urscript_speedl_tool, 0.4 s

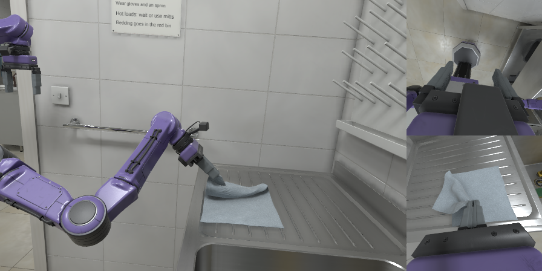R 55 305 781, 75 67 -2, -3 0 -100, 3. L -649 108 974, 0 100 0, 100 0 -6, 94. Camera 1302, 2 23 97, 100 -7 0

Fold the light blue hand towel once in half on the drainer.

speedl(in_tool([-0.061, 0.057, 0.052, -0.04, 0.00, 0.04]), a=5) # right
rq_move(241) # right
speedl(in_tool([0.000, 0.000, 0.000, 0.00, 0.00, 0.00]), a=5) # left
rq_move(0) # left
